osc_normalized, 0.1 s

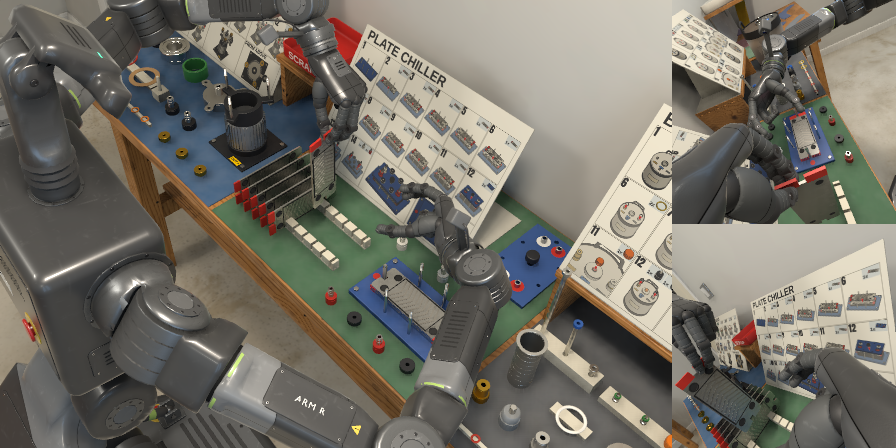R 489 -144 196, -37 87 -34, 92 40 3, 76, tips 15 1 124, 23 92 125, 7 92 125, -10 40 66, -22 39 60. L 473 18 260, -22 -5 -97, -21 98 -1, 0, tips 15 -39 124, 23 -53 125, 7 -54 125, -10 -43 56, -22 -41 51. Base. Camera -105 -747 1103, 41 53 -75, 79 -61 0

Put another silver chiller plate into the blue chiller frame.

[0.004, 0.025, 0.031, 0.095, 0.025, 0.024, -0.59, 0.000, 0.000, 0.000, 0.000, 0.000, 0.000, 0.000, 0.000, 0.000, 0.000, 0.000, 0.000, 0.000, 0.000, 0.000, 0.004, -0.102, 0.059, -0.010, 0.026, 0.101, 1.00, 0.000, 0.000, 0.000, 0.000, 0.000, 0.000, 0.000, 0.000, 0.000, 0.000, 0.000, 0.000, 0.000, 0.000, 0.000, 0.000, 0.000, 0.000]
